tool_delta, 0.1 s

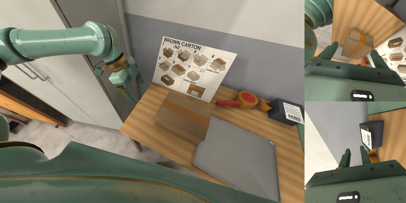R 725 431 159, 40 20 89, -9 98 -19, 30. L -59 338 280, 40 91 -11, 26 0 97, 100. Base. Camera 581, 0 83 56, 100 0 0

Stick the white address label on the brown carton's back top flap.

R501501501500500500500 L499500500500500500500 B503512476
